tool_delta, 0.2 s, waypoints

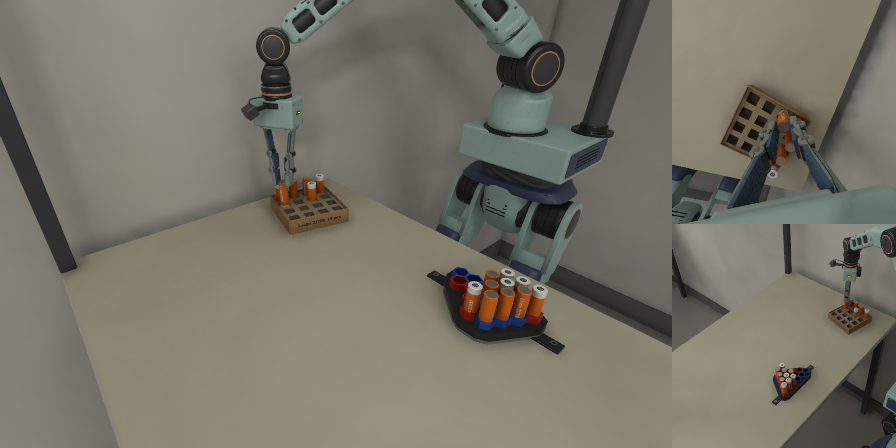R -126 357 849, -1 100 0, -94 -1 34, 20. Base. Camera 462, 0 50 87, 100 0 0

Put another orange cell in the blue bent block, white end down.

R504489475500500500491
